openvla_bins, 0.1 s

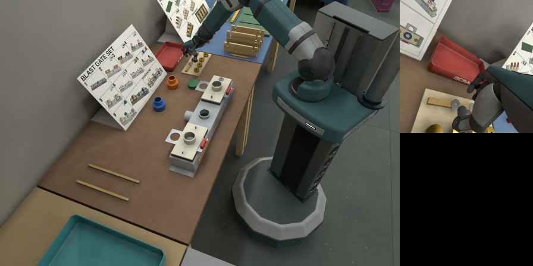R -52 -394 1527, 3 62 79, -66 -58 48, 20, tips 17 22 107, 17 71 108, 7 43 74. Base. Camera 1801, -4 -63 -78

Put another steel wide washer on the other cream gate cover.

128 128 128 128 128 128 53 128 128 128 128 128 128 128 128 128 128 128 128
